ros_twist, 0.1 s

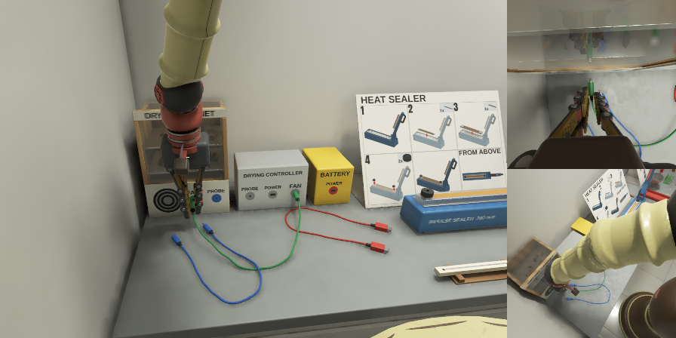R 636 250 62, 17 0 -99, -1 -100 0, 10. Base. Camera -5 203 461, 89 -13 -44, -14 -99 0

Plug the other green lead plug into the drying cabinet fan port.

twist: {linear: {x: 0.000, y: 0.000, z: 0.000}, angular: {x: 0.00, y: 0.00, z: 0.00}}
gripper: {position: 0.000}
cmd_vel: {linear: {x: 0.000, y: 0.000}, angular: {z: 0.00}}
